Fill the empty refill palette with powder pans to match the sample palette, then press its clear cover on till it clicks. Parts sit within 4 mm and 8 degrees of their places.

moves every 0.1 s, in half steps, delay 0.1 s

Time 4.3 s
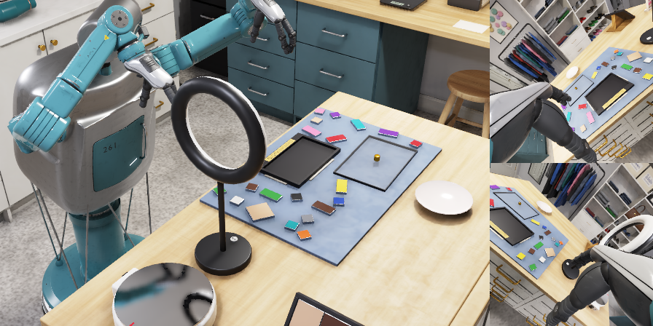C535 R448690582500600500580500439096t515488623i521606624m504606625e390678547 L515687666500600500420500560096t515512623i521394624m504394625e500693728

hold
R491504483502506499500e478500489
R475508457507514496500e440498476
R457512427515524492500e400502464
R443516404520530489500e373508464
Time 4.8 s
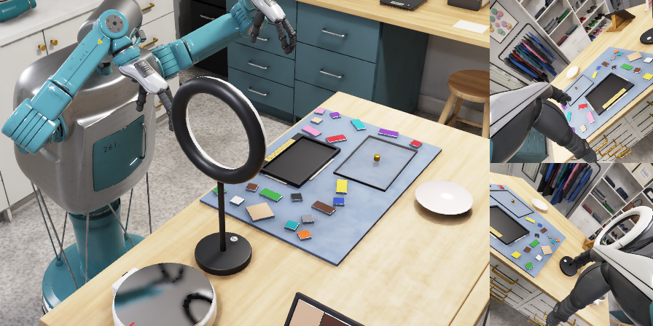C535 R444692574503600505573501432096t515488623i521606624m504606625e379678543 L515687666500600500420500561096t515512623i521394624m504394625e500693728

R441520391522534488500e372526466
R445520383522536488500e396546469
R455522384522536490500e420556474
R462524389522536490500e437554481
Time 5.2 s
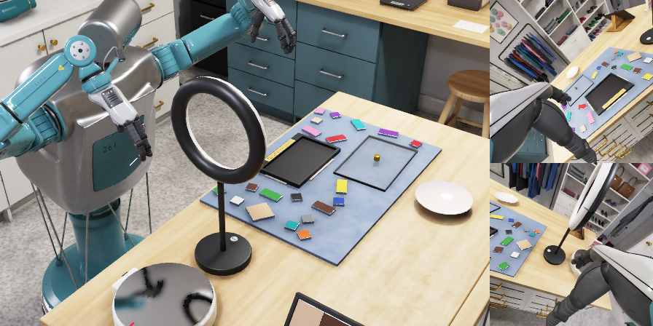C535 R433696551515597519554508417096t515488623i521606624m504606625e356687536 L515687666500600500420500561096t515512623i521394624m504394625e500693728

R469524393522536490500e447546488
R476520393520536489500
R484520393520536489500
R490522395520536487500
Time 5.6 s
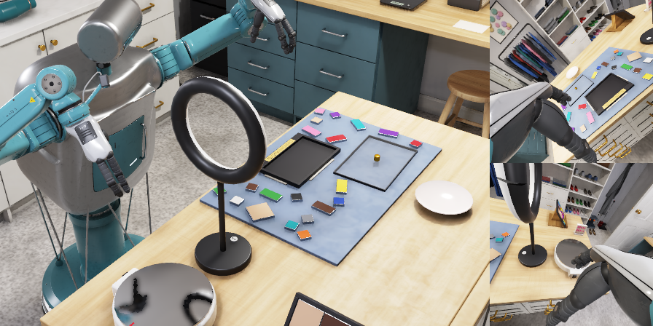C535 R428701529529591529532519407096t515488623i521606624m504606625e347695534 L515687666500600500420500561096t515512623i521394624m504394625e500693728

R496526394520536487500
R500530396522536490500
R508532396522536490500
R516530398520536487500
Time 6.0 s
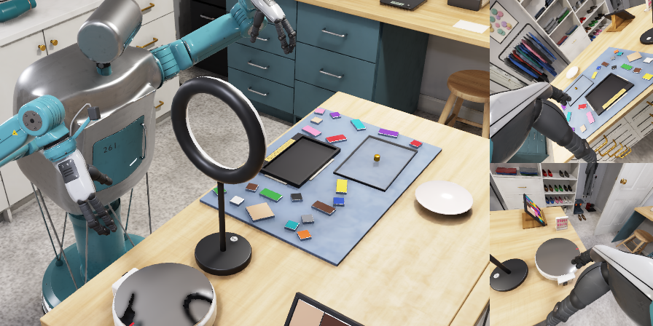C535 R428706509542584534513532406096t515488623i521606624m504606625e346699533 L515687666500600500420500561096t515512623i521394624m504394625e500693728

R519522410518532489500
R519516429513528491500
R517510457508518494500
R510504482
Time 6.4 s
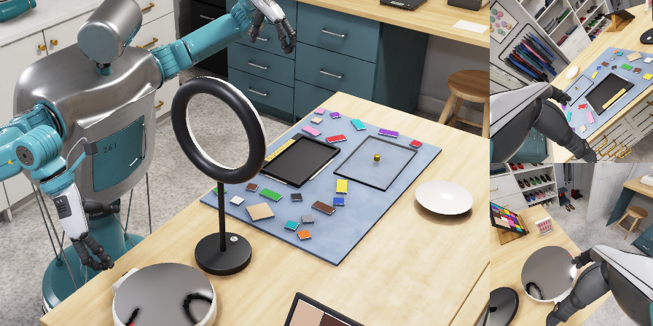C535 R432710491556576534495544410096t515488623i521606624m504606625e353700532 L515687666500600500420500560096t515512623i521394624m504394625e500693728

hold
hold
hold
R499498502 L500498500
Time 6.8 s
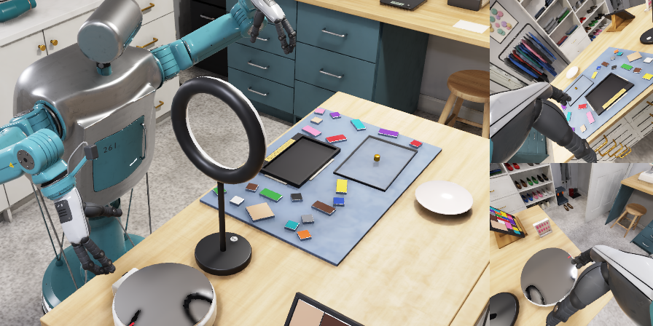C535 R432710491556576533494544410096t515488623i521606624m504606625e353700532 L515687666500600500420500561096t515512623i521394624m504394625e500693728

R495488503e498498501 L498490501e498492501
R493474504e504492501 L497478503e495480503
R493462502e510482503 L495464503e491466503
R498454501e515474505 L497454503499500498500e492460498
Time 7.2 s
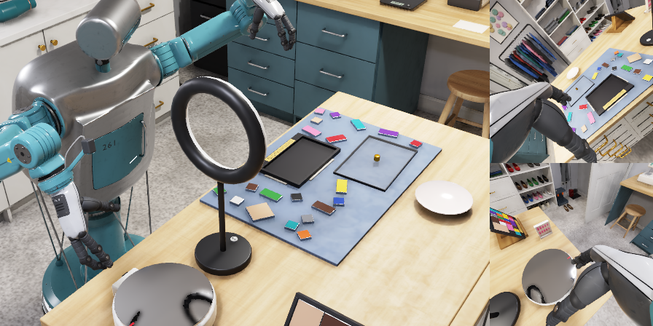C535 R431705491557575533494544410096t515488623i521606624m504606625e354698532 L514682666500600500420500561096t515512623i521394624m504394625e499689728

R499448502500500500500e519468508 L499448502e492456493
R499452502e514466508 L500452500500500500500e492458493
R500464500e508472507 L500464500e495466496
R502466499e508468509 L500466500e494466498
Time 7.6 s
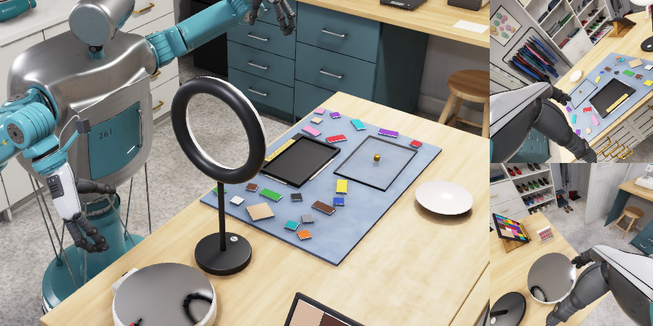C535 R431695492557575533494544410096t515488623i521606624m504606625e357692534 L514672667501600499420501561096t515512623i521394624m504394625e498680727

R500460500e510464509 L500462500e492462500
R499462502e508468509 L498464499e494466500
R500464500e508466509 L500464500e494464498
R502460499e511460512 L502458499e492460498
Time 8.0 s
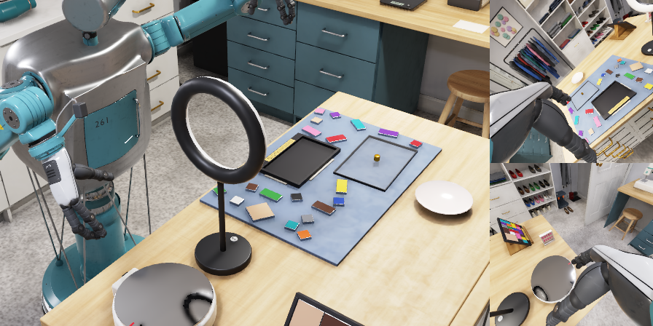C535 R431687492557575533495544410096t515488623i521606624m504606625e360684536 L514664666501600499420501561096t515512623i521394624m504394625e496673727

R501458498e511458512 L502456501e492458498
R500456500e513458512 L500456500e492458498
R501456498e513458512 L501456498e492456498
R502458499e515458513 L502456499e493456496
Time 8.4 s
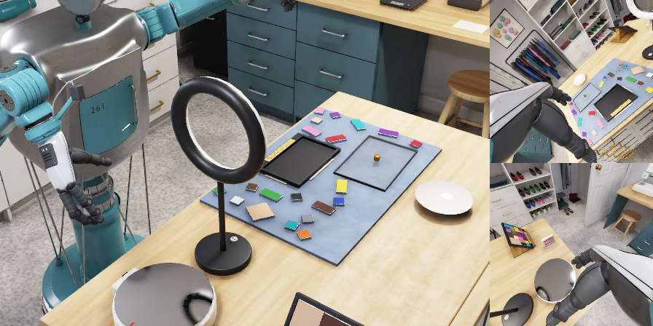C535 R431678491557575533494544410096t515488623i521606624m504606625e362675538 L514655666501600499420501561096t515512623i521394624m504394625e494663726

R504462499e515460513 L502462499e492460498
R502472499e514468510 L503472497e494466500
R502484499e512482508 L503482497e495476503
R502494499e510494503 L503494497500500500500
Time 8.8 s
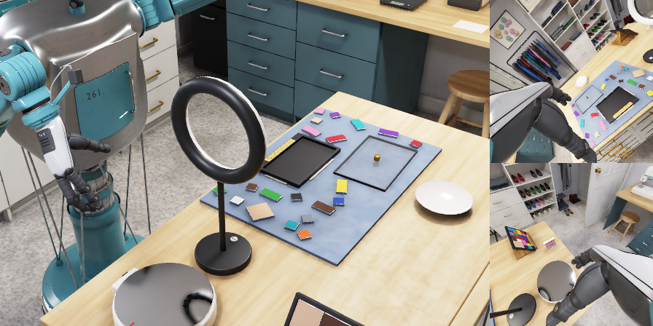C535 R431672491557575533494544410096t515488623i521606624m504606625e365669540 L515649666501600500420501561096t515512623i521394624m504394625e493657726

Re506502500
hold
R500496500500500500500
L498496501500500500500
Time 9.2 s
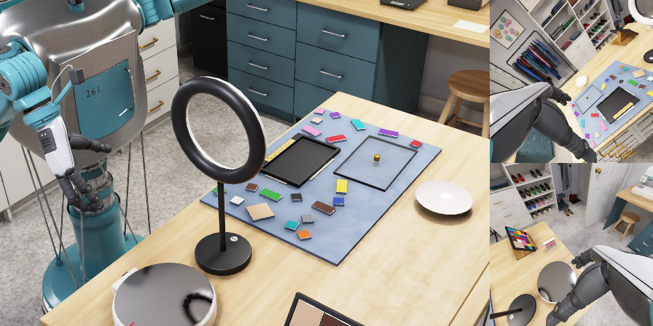C535 R432672491557575533494544410096t515488623i521606624m504606625e366669541 L515649666500600500420501561096t515512623i521394624m504394625e493657726

hold
B504500500
B515499500
B528498501
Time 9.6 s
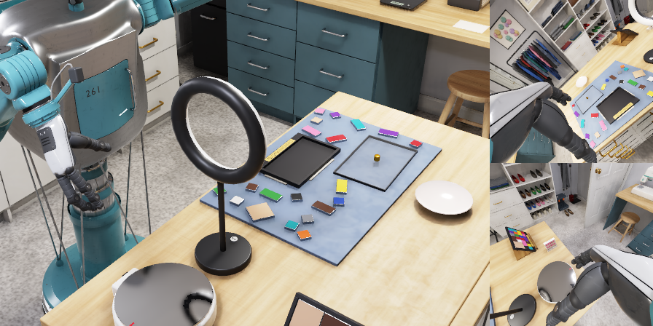C535 R433671490557575533494544410096t515488623i521606624m504606625e368668539 L516648665501600500420501560096t515512623i521394624m504394625e495656724

L506502495 B540497501
B550497501
B557497501
B561496501
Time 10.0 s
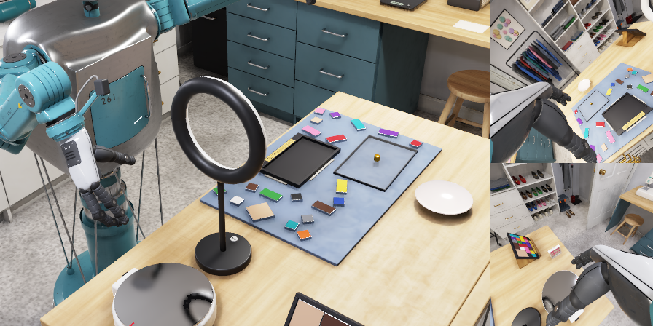C535 R450671476557575533495544410096t515488623i521606624m504606625e384668525 L532648651501600500420501560096t515512623i521394624m504394625e511656711

B562496501
B559496501
B554497501
B546497501
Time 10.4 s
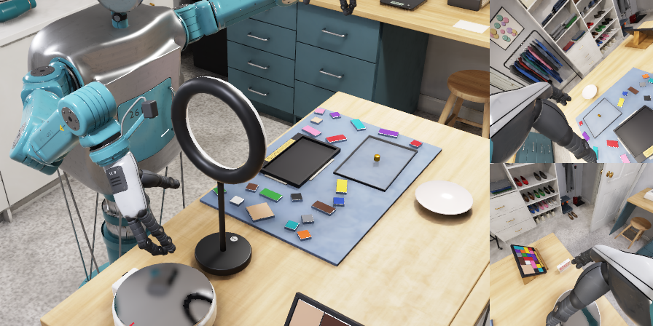C535 R471672459556575534495544410096t515488623i521606624m504606625e405668508 L553648634500600500420500560096t515512623i521394624m504394625e530656694

B536498501
B523499500
B510500500
hold
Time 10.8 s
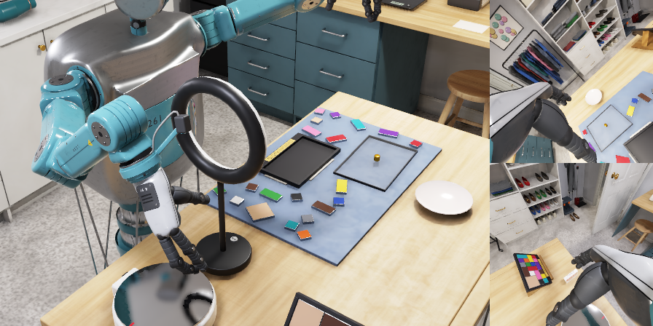C535 R480672451556576534495544410096t515488623i521606624m504606625e413668501 L562649627500600500420500560096t515512623i521394624m504394625e539656687

hold
hold
hold
hold
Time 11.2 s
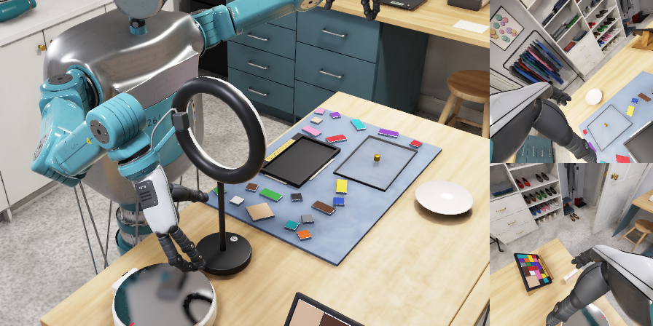C535 R479672452556575534495544410096t515488623i521606624m504606625e413668501 L561648628500600500420500560096t515512623i521394624m504394625e539656687

hold
hold
L500506492
L503524470504502499500
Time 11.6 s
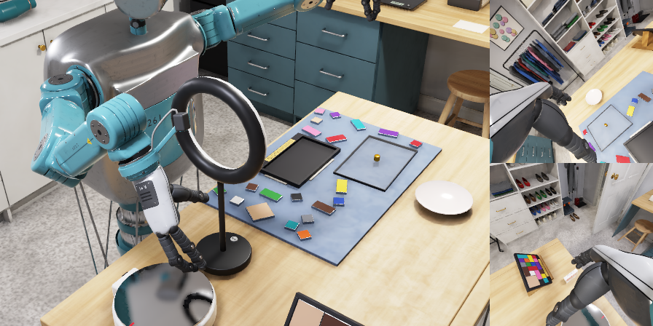C535 R479672452556575534495544410096t515488623i521606624m504606625e413668501 L561648627500600500420500560096t515512623i521394624m504394625e539656687

L504550437509504497500
L501584400512508495500
L488616371512514493500e520550427
L469646353512522493500e519568410
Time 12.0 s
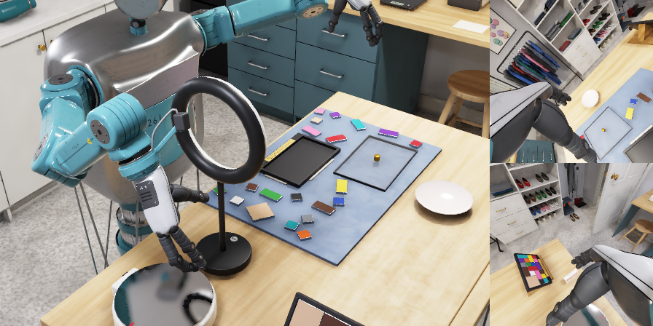C535 R479672452556576534495544410096t515488623i521606624m504606625e413668501 L561665608504600508424498564096t515512623i521394624m504394625e542663676

L441666347510528495500e511586405
L409678350505534497500e501598406
L378678363498538499500e488606413
L353664383492540506500e477608422
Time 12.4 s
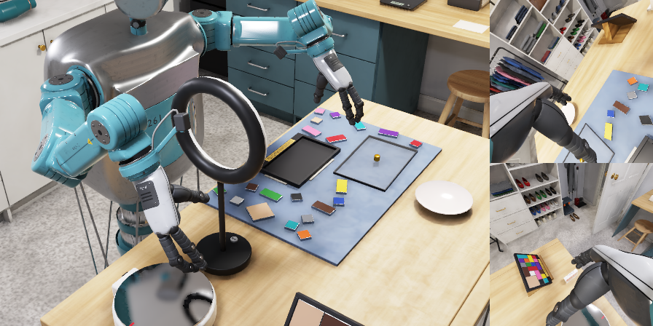C535 R479672452556576534495544410096t515488623i521606624m504606625e413668501 L543701577509599511441496580096t515512623i521394624m504394625e543682656

L343638410488540511500e469600435
L350608435488534513500e467588450
L375576457488526511500e469570464
L412548474491518510500
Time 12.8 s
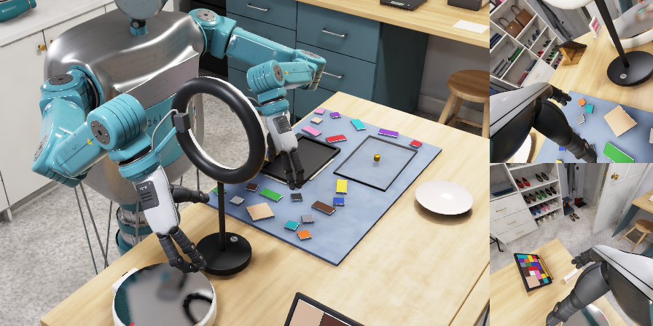C535 R479672452556575534495544410096t515488623i521606624m504606625e413668501 L516724563503600503460498592096t515512623i521394624m504394625e538697646

L453524488494510507500
hold
hold
hold
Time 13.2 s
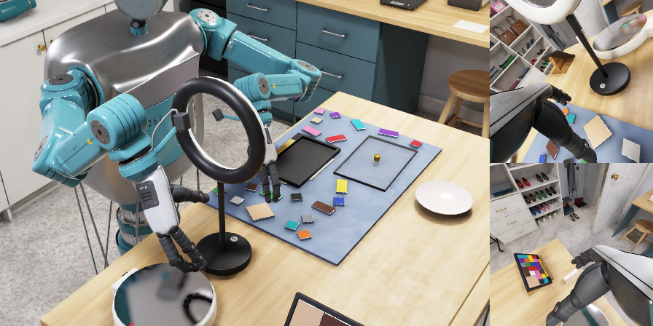C535 R479671452556575534495544410096t515488623i521606624m504606625e413668501 L507728560500600499466501594096t515512623i521394624m504394625e534703643

L500500500
L500502500t500498501i500502501m500502500
L500516500t500493501i500507501m500508500
L500532500t500489501i500511501m500512500
L501546502t500488500i500513500m500512500
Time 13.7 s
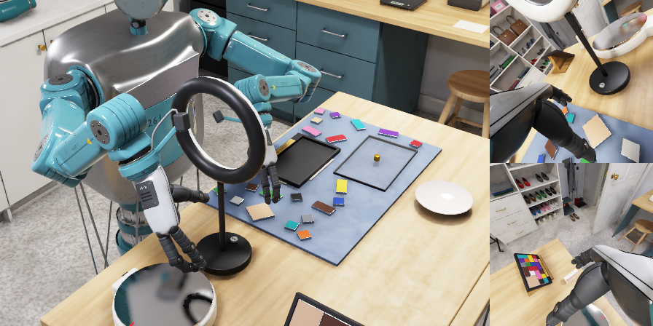C535 R479671452556575534495544410096t515488623i521606624m504606625e413668501 L507730560500600499466501594094t515508624i521399625m504398625e534704643

L501552502t500491500i500508500m500506500
L499550502t500492501
L500540500t500497500i500502500m500502500
L500524500t500497500m500501500
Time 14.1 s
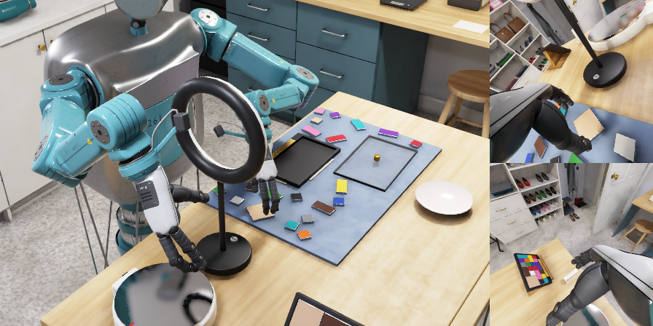C535 R479672452556575534495544410096t515488623i521606624m504606625e413668501 L507741561500600500466500594072t515495625i521410625m504407625e533710647

L500512500t500489500i500507500m500504500
Lt499500500i500501500m500504500
Lt500502500
hold
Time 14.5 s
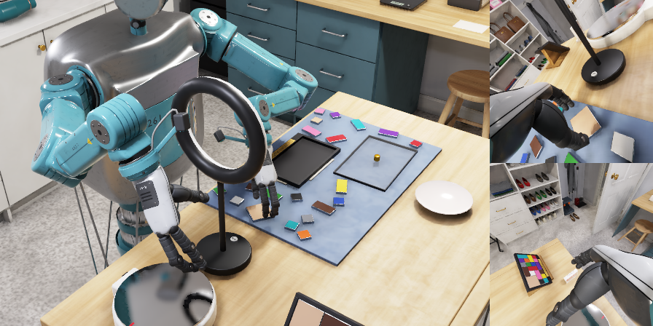C535 R479671452556575534495544410096t515488623i521606624m504606625e413668501 L507743561500600499466500594065t515492625i521413625m504411625e532711647

hold
hold
L498514499
L498526499t500498500i500502500m500502500
L500526500t500497500m500501500
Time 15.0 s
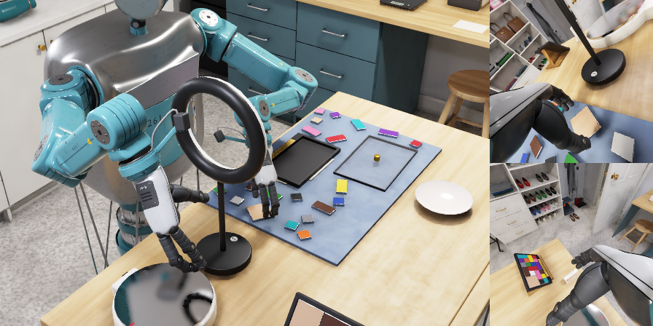C535 R479671452556575534495544410096t515488623i521606624m504606625e413668501 L507745560500600499466501594068t515495625i521412625m504412625e532713647

L502518501t500499500m500502500
L500510500t500496500i500505500m500505500
L500506500t500496500i500505500
Li500505500m500505500
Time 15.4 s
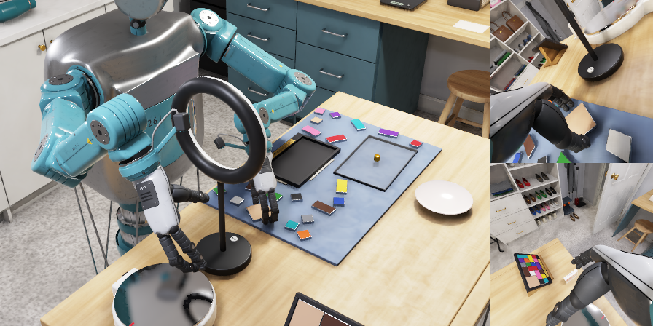C535 R479671452556575534495544410096t515488623i521606624m504606625e413668501 L507748560500600499466501594061t515492625i521416625m504415625e531714648

L500502500t500496500i500505500m500505500
Lt500496500i500505500m500505500
Lt500496500i500505500m500505500
Lt500496500i500505500m500505500
Lt500501500i500499500m500505500
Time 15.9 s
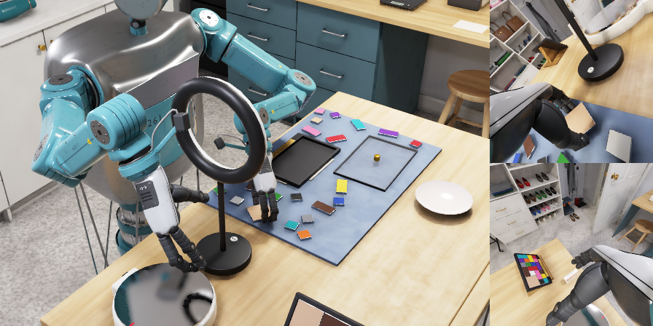C535 R479672452556575534495544410096t515488623i521606624m504606625e413668501 L507748560500600499466501594053t515490625i521422626m504421625e531714648

Li500499500m500505500
Lt500499500i500501500m500501500
Lt500493500i500505500
L499498502m500501499
L499488502m500502499
L509470513500506500500i500504499
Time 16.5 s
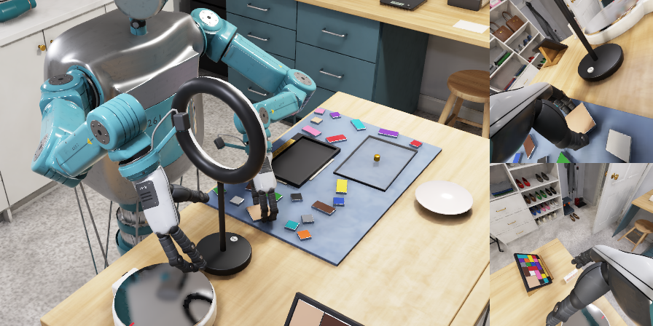C535 R479672452556575534495544410096t515488623i521606624m504606625e413668501 L507747561500600500466500594052t515489625i521423626m504422625e532714648

L522450530500520500500
L540450556500532500500
L552466576502538501500e535460598
L559484590502540501500
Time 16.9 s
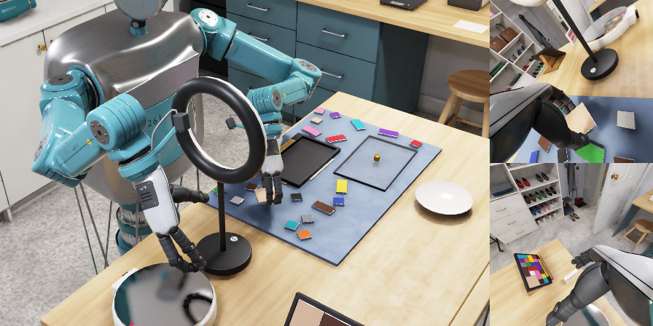C535 R479672452556575534495544410096t515488623i521606624m504606625e413668501 L514738571500600500485500599052t515489625i521423625m504422625e538707661

L561494595500542500500
L563502596500542500500
L564506592501540502500
L566504593501540502500
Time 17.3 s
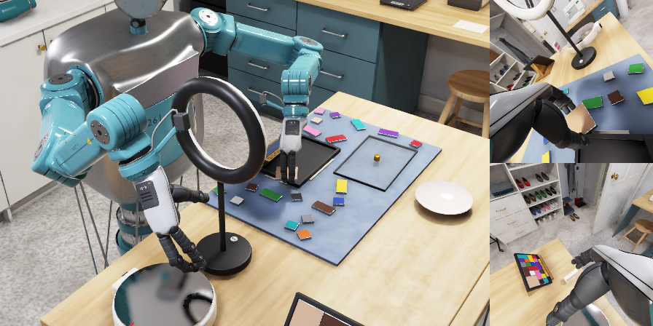C535 R479672452556575534495544410096t515488623i521606624m504606625e413668501 L525738589501600500512500599052t515489625i521423625m504422625e539702680

L570500596500542500500
L569502598500542500500
L567506597502540501500
L557516588502540501500
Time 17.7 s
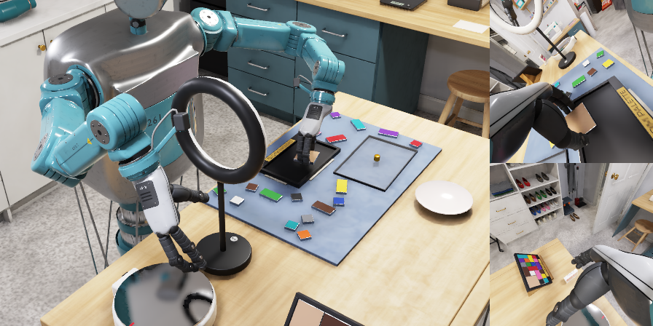C535 R479671452556575534495544410096t515488623i521606624m504606625e413668501 L541738611500600499544501590052t515489625i521423625m504422625e536696700

L544524569502536501500
L526526545502526501500
L511516520502514499500
L502506507
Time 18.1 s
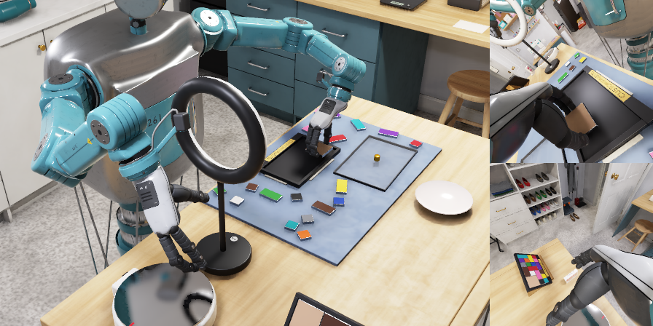C535 R479672452556575534495544410096t515488623i521606624m504606625e413668501 L548742621500600499560501580052t515489625i521423625m504422625e534697702

hold
hold
hold
L499512498503498503500
L497520497507498506500
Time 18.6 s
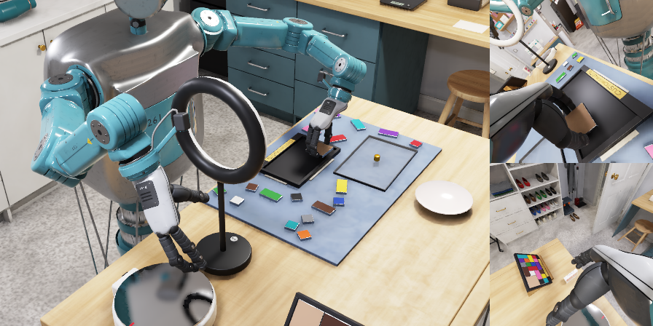C535 R479671452556575534495544410096t515488623i521606624m504606625e413668501 L548743622500600500560500580052t515489625i521423625m504422625e535697702

L499520496
L504512495
L503508497
Lt501495500i500503500m500501500
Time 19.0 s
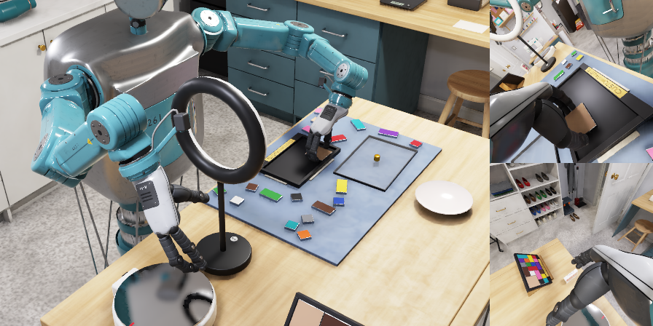C535 R479672452556575534495544410096t515488623i521606624m504606625e413668501 L548746621497600503560499580052t515489625i521423625m504422625e535699700

Lt500498500i500501500
L501498498502500499500t500501500i500499500m500499500
L499492498513500491500t499502500i500499500m500498500
L499490498522500483500t499502500i500498500m500497500
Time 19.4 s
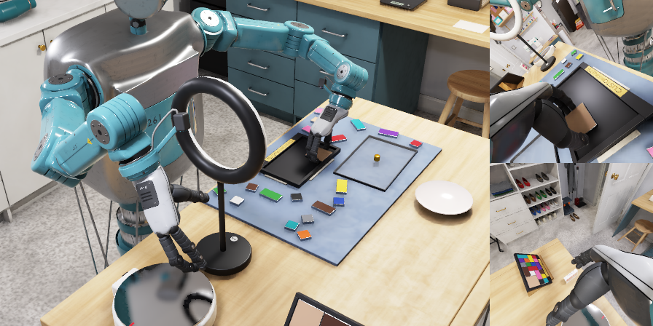C535 R479671452556575534495544410096t515488623i521606624m504606625e413668501 L548746621498600505560497580053t516490625i521422625m504422625e536698699

L505492506517500486500t500503500i500496500m500495500
L513498519t500502500i500493500m500495500
L518502524t500501500m500496500e498488512
L518504522
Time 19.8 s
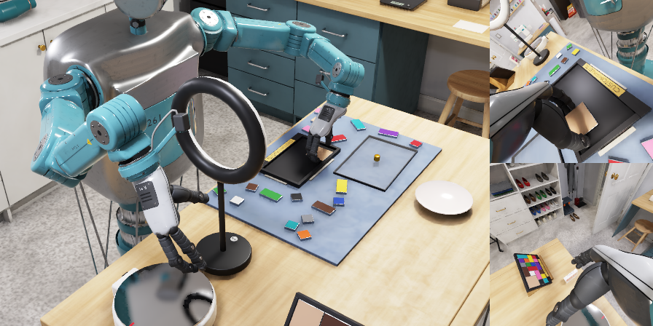C535 R479672452556575534495544410096t515488623i521606624m504606625e413668501 L549745623506599514559485579061t515493625i521417625m504416625e536696699

L514500515t500499500
L511500512
hold
L501498502
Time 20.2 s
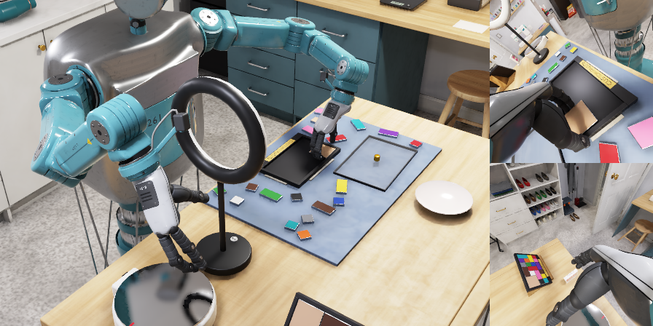C535 R479672452556575534495544410096t515488623i521606624m504606625e413668501 L552745626506599514559485579063t515492625i521414625m504415625e536695700

L499492498i500501500
L497482497
L497466497494500505500
L498456499489500509500
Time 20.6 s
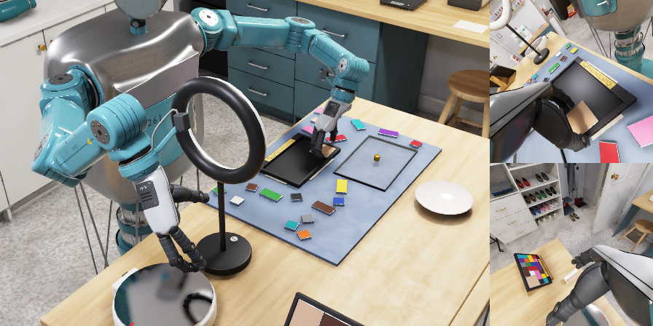C535 R479672452556575534495544410096t515488623i521606624m504606625e413668501 L552744626506599514559485579062t515492625i521415625m504415625e536695700

L499468502491500508500
hold
hold
hold
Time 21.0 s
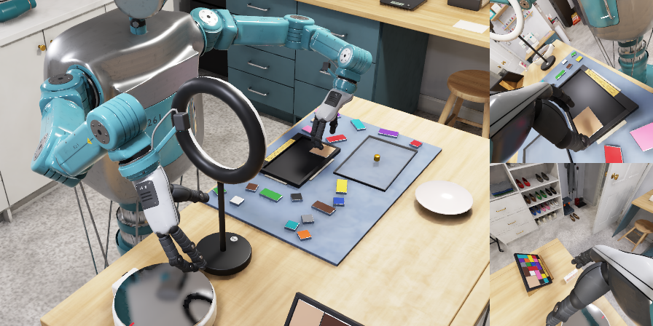C535 R479672452556575534495544410096t515488623i521606624m504606625e413668501 L551737626501600509560492580062t515492625i521415625m504415625e536694701

Lt500501500i499499500m500501500
Lt500505500i498494501m500511498
Lt500512500i496489501m501533479
Lt500517499i495483499m501539461
Lt500516498i496488498m501528455
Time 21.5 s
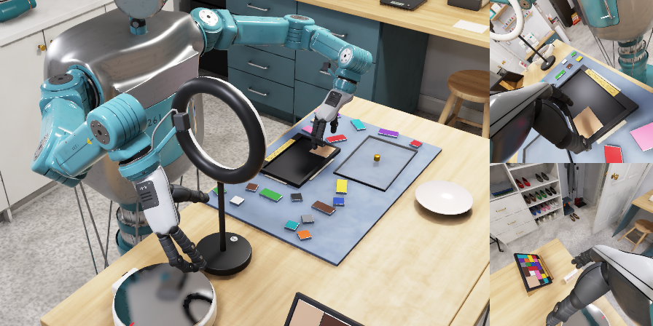C535 R479672452556575534495544410096t515488623i521606624m504606625e413668501 L551737626501600509560492580063t515503625i518403626m505446606e536694701

Li497491497m501511473
Li499497499
Lm501500495
hold
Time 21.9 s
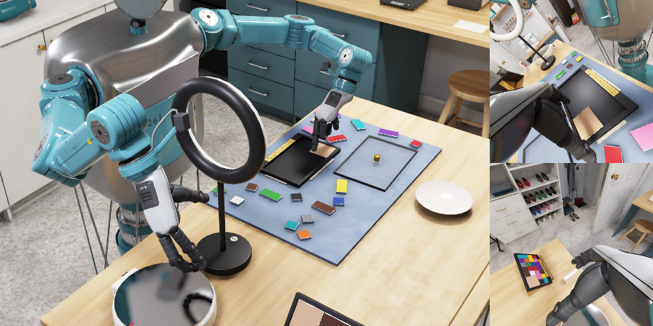C535 R479672452556575534495544410096t515488623i521606624m504606625e413668501 L551737626501600509560492580070t515512623i515397625m506457579e536694701

Lm500500496
L500502494t500492501i500503501
L496512470498502501500t500487501i500509501
L494522442496502501500t500485500i500511502
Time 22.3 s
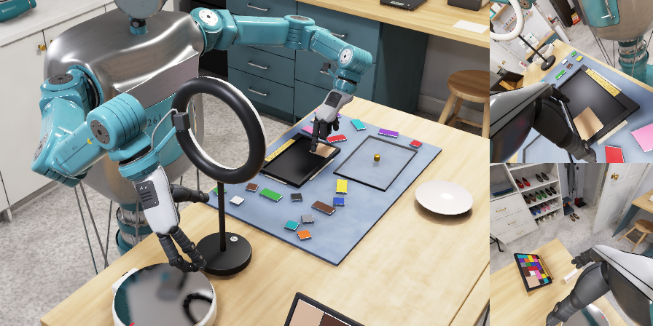C535 R479671452556575534495544410096t515488623i521606624m504606625e413668501 L551738625501600509560492580067t515508624i515396624m506456574e536694701

L494518415t500488495i500512500
L493508396496502499500t500488488i500512492
L492502385496502501500t501488484i500511489
L491502385496502501500t501490487i501511483e513506402
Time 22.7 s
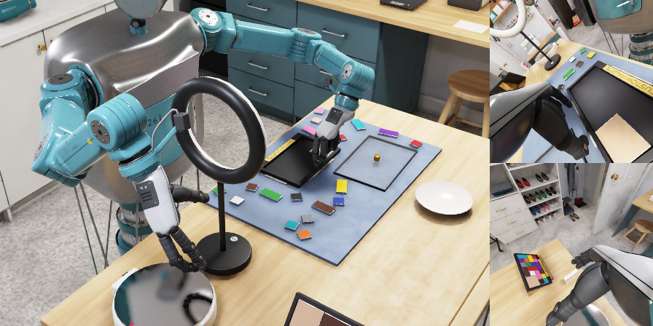C535 R479672452556576534495544410096t515488623i521606624m504606625e413668501 L550741606501600506561495579040t515490617i515414622m506456574e539698687

L489502384494500500500t501492492i501510488
L486502385t500497497i501510493
L488502386496502499500t500496499i500503498
L489504390494502498500t500498500
